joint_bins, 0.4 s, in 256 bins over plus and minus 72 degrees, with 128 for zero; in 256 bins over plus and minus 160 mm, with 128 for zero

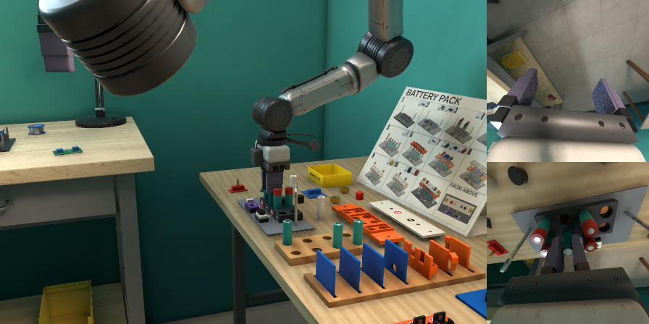R joints -11 37 -35 103 23 -72 7, 251 -272 72, 0 0 -100, -51 86 0, 17. L joints 38 35 -43 117 56 -115 57, 442 193 394, 0 0 -100, 0 100 0, 94. Torso joints 583. Base. Camera 56 836 439, 22 -94 -26, -97 -23 -1

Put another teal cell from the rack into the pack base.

128 128 128 127 127 128 128 87 128 128 128 128 128 128 128 255 128 128 128 128
